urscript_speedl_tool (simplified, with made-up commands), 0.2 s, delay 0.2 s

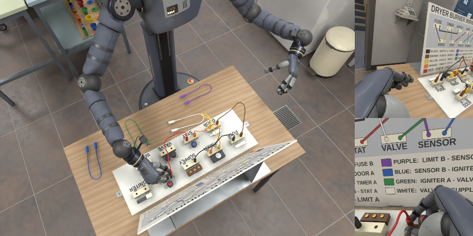R -78 1082 306, 69 71 14, 31 -11 -95, 1, tips 14 35 124, 16 58 125, 7 44 68, -10 41 61, -21 40 55. L 380 991 690, -76 59 -27, -27 9 96, 96, tips 15 12 123, 21 -106 124, 4 -106 125, -13 -107 122, -28 -104 102. Camera 1131, -4 89 46, 100 4 0

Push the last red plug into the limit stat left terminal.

right: speedl(in_tool([-0.005, -0.002, 0.005, 0.00, 0.00, 0.00]), a=5)
right: rq_move(255)
right: set_thumb([0.001, 0.013, -0.002])
right: set_index([0.000, 0.000, 0.000])
right: set_middle([0.000, 0.000, 0.000])
right: set_ring([-0.001, 0.006, -0.006])
right: set_little([0.000, 0.000, 0.000])
left: speedl(in_tool([0.000, 0.000, 0.000, 0.00, 0.00, 0.00]), a=5)
left: rq_move(0)
left: set_thumb([0.000, 0.000, 0.000])
left: set_index([0.000, 0.000, 0.000])
left: set_middle([0.000, 0.000, 0.000])
left: set_ring([0.000, 0.000, 0.000])
left: set_little([0.000, 0.000, 0.000])
